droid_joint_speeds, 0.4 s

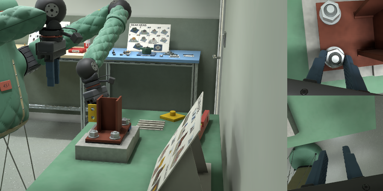R joints 125 71 -99 103 -73 111 26, 658 -520 335, 0 0 -100, 14 -99 0, 28. L joints 121 18 -115 121 -95 63 93, 642 -91 96, 37 -6 -93, -17 -99 0, 32. Torso joints 553. Camera 1267 -1611 602, -28 93 -24, 96 29 2

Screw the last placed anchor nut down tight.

[0.00, 0.00, 0.00, 0.00, 0.00, 0.00, 0.00, 0.75, 0.00, 0.00, 0.00, 0.00, 0.01, 0.00, -0.03, 0.77, 0.000]
